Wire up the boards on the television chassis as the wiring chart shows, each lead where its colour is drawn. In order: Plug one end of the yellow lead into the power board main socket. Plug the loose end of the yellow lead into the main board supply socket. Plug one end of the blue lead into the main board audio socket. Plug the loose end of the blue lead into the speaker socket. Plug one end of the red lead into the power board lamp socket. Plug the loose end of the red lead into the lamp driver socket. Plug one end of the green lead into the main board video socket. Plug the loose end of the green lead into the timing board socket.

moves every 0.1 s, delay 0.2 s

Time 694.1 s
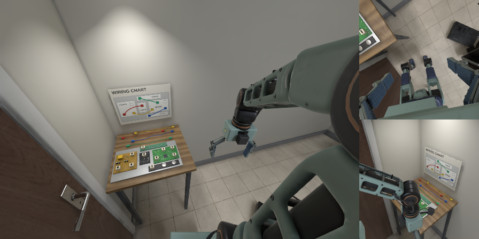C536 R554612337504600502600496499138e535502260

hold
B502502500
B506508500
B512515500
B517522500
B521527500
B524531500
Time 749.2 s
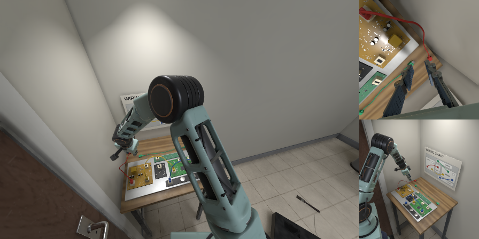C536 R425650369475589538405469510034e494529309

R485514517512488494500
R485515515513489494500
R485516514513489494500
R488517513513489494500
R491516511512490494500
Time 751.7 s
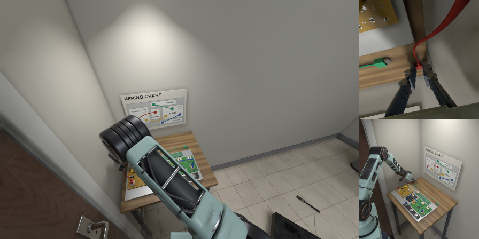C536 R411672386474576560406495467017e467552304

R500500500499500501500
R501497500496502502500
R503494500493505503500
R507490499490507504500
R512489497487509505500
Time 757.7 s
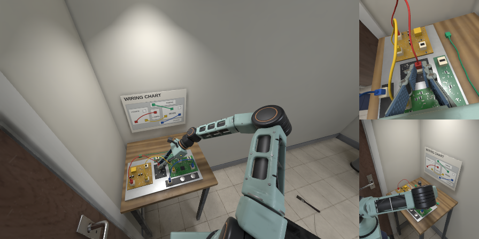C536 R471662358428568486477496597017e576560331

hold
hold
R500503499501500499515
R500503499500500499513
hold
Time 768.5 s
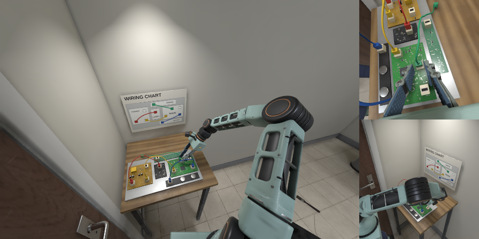C536 R504663369442581488475496597030e577549324

R508475503499501500500
R507468503498503500500
R495465502498506500500
R475466500498508501500
R460472500497510502500
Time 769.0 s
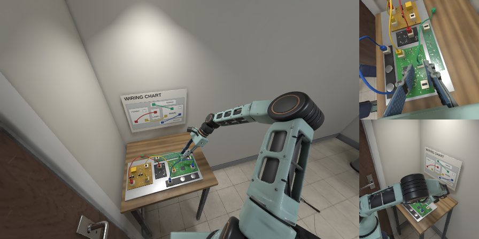C536 R507651370442581489479498598030e577540318

R451480502497510503500
R450493504498510504500
R449505507500510505500
R451514508501510505500
R449519508501510505500
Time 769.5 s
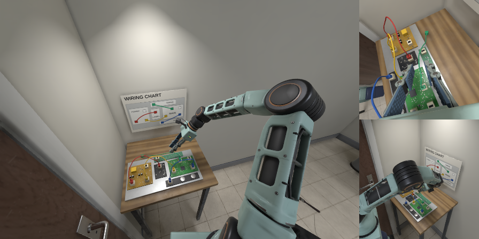C536 R483640372437577497497502600030e567536320

R451522508501510505500
R453523509502510506500
R455524509503510506500
R456526509504509506500
R462527507504508506500
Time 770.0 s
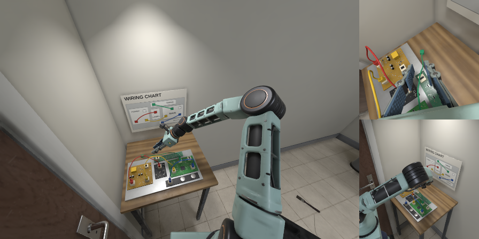C536 R455651376430571511515501599030e558548333

R473525505504507506500
R484518502503504504500
R494509501502502502500
hold
hold
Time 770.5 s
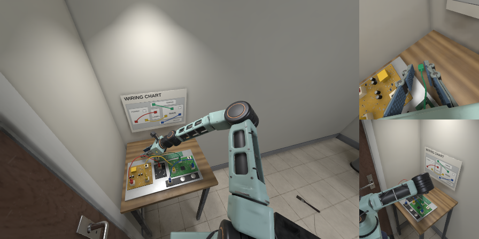C536 R440663379426564522526497596030e555563341

hold
hold
R496507501499501499500
R492514502498502498500
R490517503498502498500
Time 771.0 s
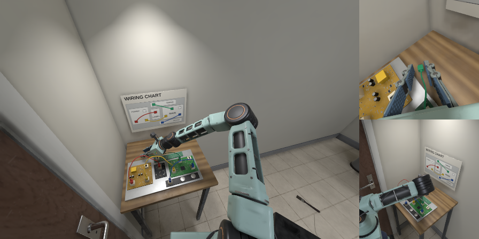C536 R440664379426563523527497596030e555564341

R493514503
R496508501
hold
hold
hold
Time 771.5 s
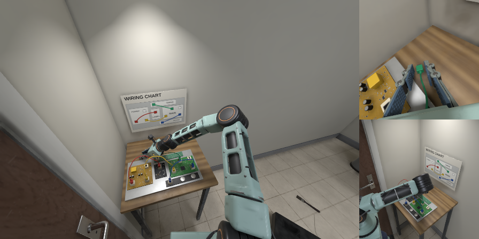C536 R436670380428565523529498596030e550567343

hold
R500500501500499500504
R499500501500498501500
R498500501500498502500
R499500502500498502500
hold
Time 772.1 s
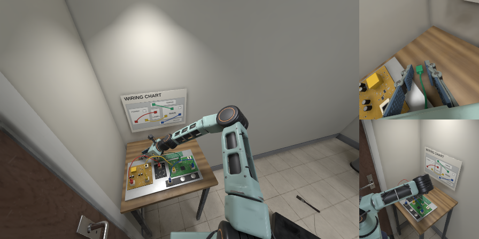C536 R435670380426564522527499596034e550569343

hold
hold
hold
R499500500500500500466
hold
hold
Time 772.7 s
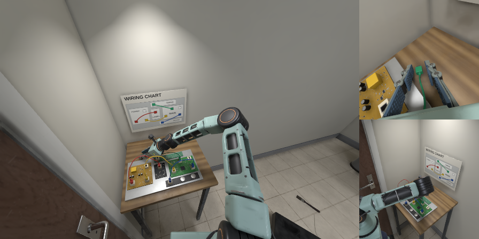C536 R435670381426564521526499597034e551570344

hold
hold
hold
hold
R500497499499502496500
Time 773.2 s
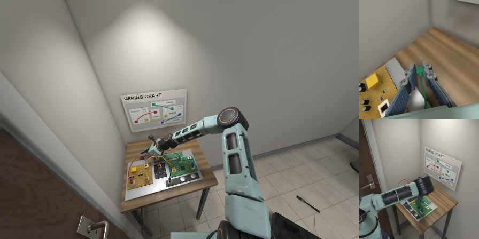C536 R435670381426564521526499597017e551570344

R501494499497504492500
R502491498496505487500
R505488499496504485500
R507486499495502483500
R509485498495501483500
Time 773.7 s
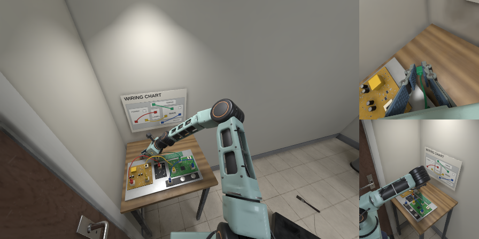C536 R436667380436574521531500595017e534551338

R510485497495500483500
R512487497495499482500
R513489497495497482500
R513490496495495483500
R514492496496492484500
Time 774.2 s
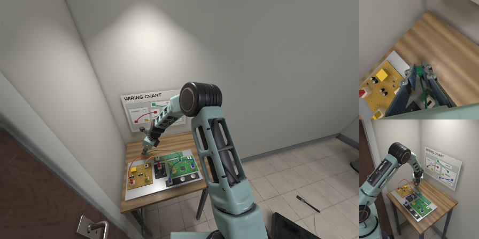C536 R441660379462591514531499595017e508535323

R514494495497491485500
R513496495497490485500
R512497496498489486500
R511499496498488487500e482507495
R510499495499487487500
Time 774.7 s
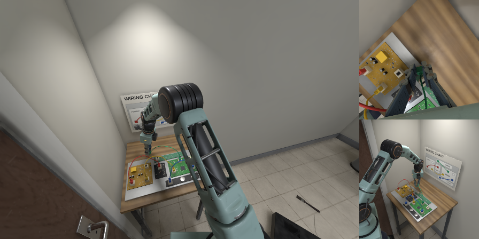C536 R448656376488599504515498599017e497536319

R509499496500487487500
R509500496500488488500
R509502496501489487500
R509503496502489486500
R507504495502489486500
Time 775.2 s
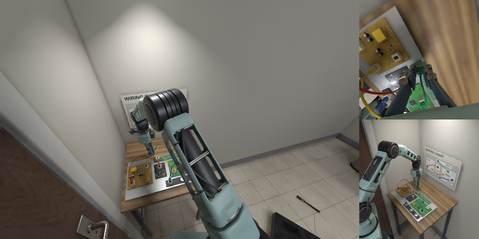C536 R454656374511599503491498600017e488540316

R507505496503490486500
R504505497503492488500
R502505498503495491500
R501503499501497495500
R501501500500499498500
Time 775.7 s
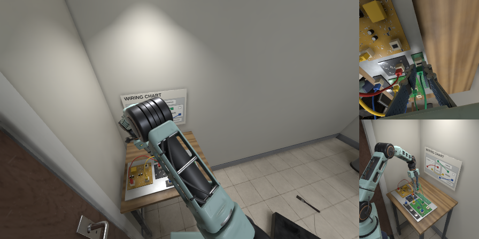C536 R458659372533594511473498596017e479544311

hold
hold
R500503500501500502500
R500507500501500503500
R501510500
